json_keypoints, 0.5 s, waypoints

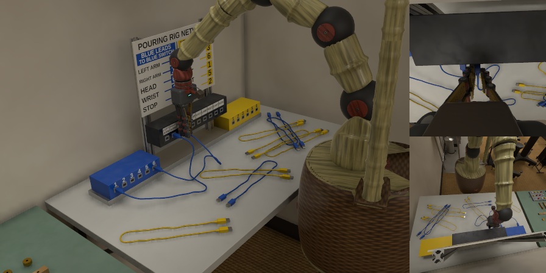R 662 -95 152, 0 0 -100, -26 -96 0, 14. Base. Camera -66 1212 864, 40 -80 -44, -90 -42 -6
{"arm": {"points": [662.5, -95.5, 272.1, 666.7, -79.2, 152.1, 657.8, -111.7, 152.1]}, "base": [0.0, 0.0, 0.000]}

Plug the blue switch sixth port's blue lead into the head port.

{"arm": {"points": [669.7, -97.6, 272.8, 673.4, -84.2, 152.8, 665.9, -111.5, 152.9]}, "base": [-0.1, 0.0, 0.000]}
